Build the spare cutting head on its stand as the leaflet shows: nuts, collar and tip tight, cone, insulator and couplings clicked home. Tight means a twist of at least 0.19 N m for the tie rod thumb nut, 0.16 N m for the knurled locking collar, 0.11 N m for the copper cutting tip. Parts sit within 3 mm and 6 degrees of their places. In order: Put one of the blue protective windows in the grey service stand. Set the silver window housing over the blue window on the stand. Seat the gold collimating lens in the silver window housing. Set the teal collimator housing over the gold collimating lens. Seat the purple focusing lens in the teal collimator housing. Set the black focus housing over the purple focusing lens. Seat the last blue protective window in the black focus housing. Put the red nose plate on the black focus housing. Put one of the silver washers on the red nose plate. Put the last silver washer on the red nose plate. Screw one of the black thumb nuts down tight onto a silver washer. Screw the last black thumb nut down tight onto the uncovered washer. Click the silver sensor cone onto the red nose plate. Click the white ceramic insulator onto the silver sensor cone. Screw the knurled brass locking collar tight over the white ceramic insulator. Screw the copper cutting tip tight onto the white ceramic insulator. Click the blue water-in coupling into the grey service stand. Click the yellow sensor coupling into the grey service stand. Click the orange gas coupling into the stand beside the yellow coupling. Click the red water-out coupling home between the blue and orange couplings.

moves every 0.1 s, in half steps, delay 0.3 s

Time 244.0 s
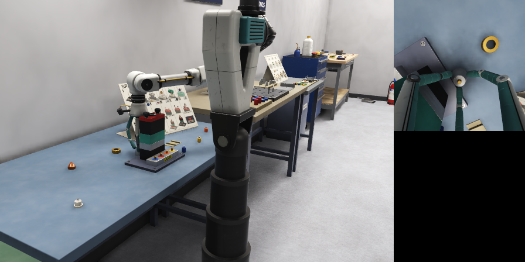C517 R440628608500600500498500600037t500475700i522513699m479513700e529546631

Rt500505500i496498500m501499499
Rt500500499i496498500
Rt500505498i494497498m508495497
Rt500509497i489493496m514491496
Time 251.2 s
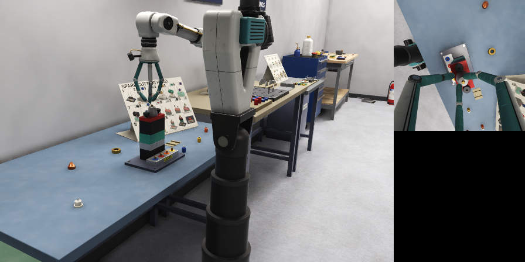C517 R454571587500600500479500598026t500479698i517510698m484509698e528517640

R446556373500484500500
R446562373500484500500
R447566375498484501500
R447568375498482501500
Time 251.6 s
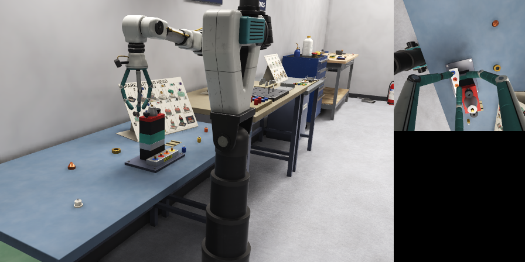C517 R445576567500600501470499595035t500476700i520512699m479512699e509517633

R446568378499482503500
R446568378499482503500
R446570378501484502500
R446570378501484502500e427536405
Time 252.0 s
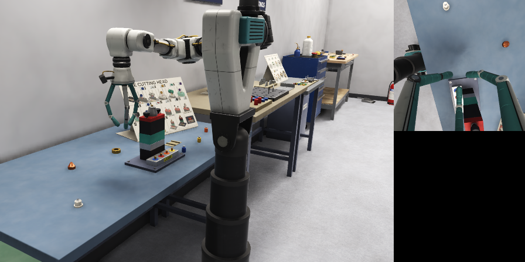C517 R436587547501600500461500592036t500476700i520512699m479512699e491524622

R447570377499484503500e432532403
R446570379499482503500
R447572381499482503500
R448574383499484503500
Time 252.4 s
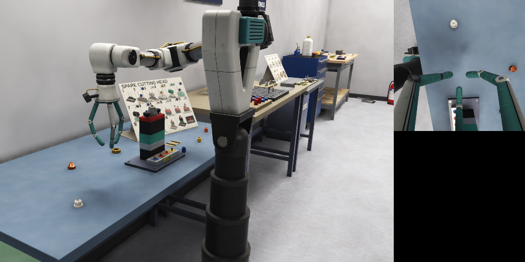C517 R427598528501600501453500588036t500476700i520512699m479512699e477531606

R451574386499484503500
R457572399501486502500
R463566414499486503500e482538406
R472558434499490503500
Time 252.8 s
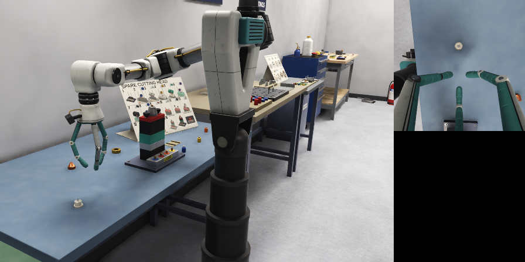C517 R418610509501600500445500583036t500476700i520512699m479512699e467537588

R479548450499492503500
R487532471
hold
hold
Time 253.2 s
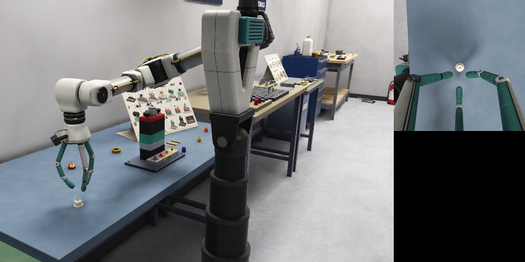C517 R412621496501600500439500579036t500476700i520512699m479512699e463542572

hold
hold
hold
hold
hold
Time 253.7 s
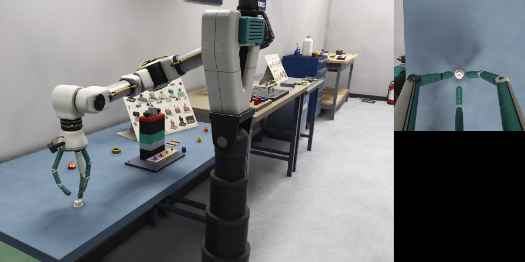C517 R411624493500600500438500578036t500476700i520512699m479512699e463544568

R502500499
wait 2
R502518499
R503534501
R503546501
R500542500
R499530498
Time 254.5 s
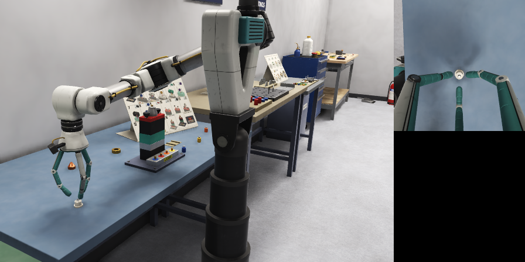C517 R411626493500600500438500578036t500476700i520512699m479512699e463545568

hold
R501504497
Rt500503500i498499500m502499500
Rt500505500i496498500m504498500
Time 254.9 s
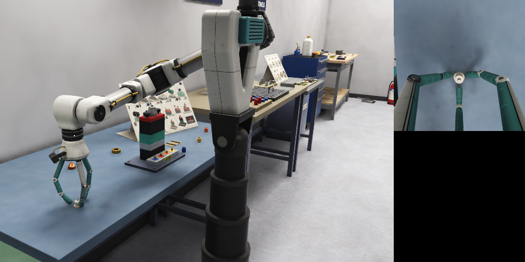C517 R411632494500600500438500579036t500476700i520512699m479512699e465548567

Rt500505500
Rt500505500i496497500m503498500
Rt500505500i497497500m503498500
Rt500505500i497498500m503498500
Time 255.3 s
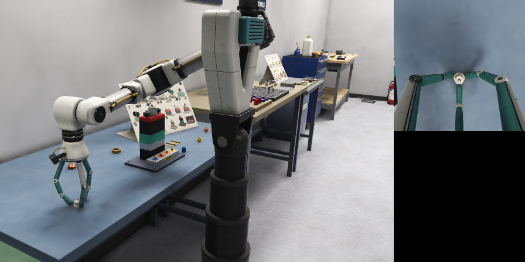C517 R411633494500600500438500578029t500480700i518511699m481511699e465548567

Rt500505500i496498501m503498501
Rt500501500m503498501
Ri501500500m504498500
Rt500504499i496497498m503499499
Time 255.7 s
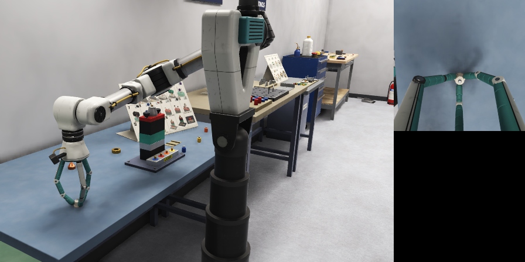C517 R411633494500600500438500578020t500485700i515509699m485508699e465548567

Rt500510497i489494496m509495496
Rt500512496i485492495m512494495
Rm512493495
hold
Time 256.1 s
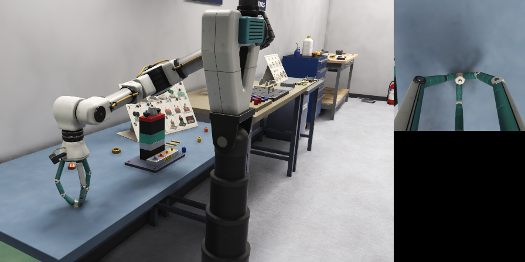C517 R411633494500600500438500578018t500486700i514508700m486508700e465548567

Ri486491495
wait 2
R504478505500496500500
R508456514500492500500
R518434538500482500500e498464555
